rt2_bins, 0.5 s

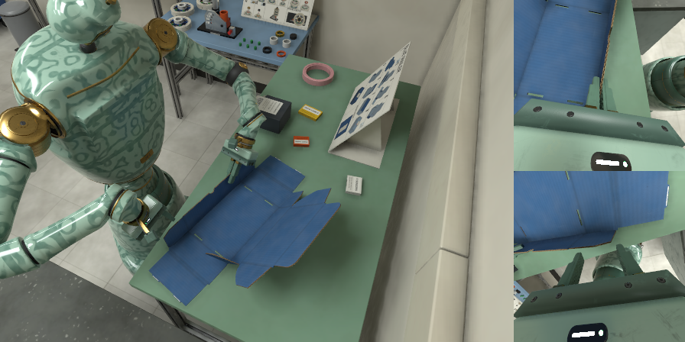R 377 -184 863, 12 31 -94, -14 -93 -33, 60. L 439 76 839, -3 -65 -76, -98 16 -9, 3. Base. Camera 858 -461 1726, -32 54 -78, 87 50 -1

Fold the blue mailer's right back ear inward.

0 133 126 109 131 129 130 116 129 127 128 128 129 129 255 128 128 128
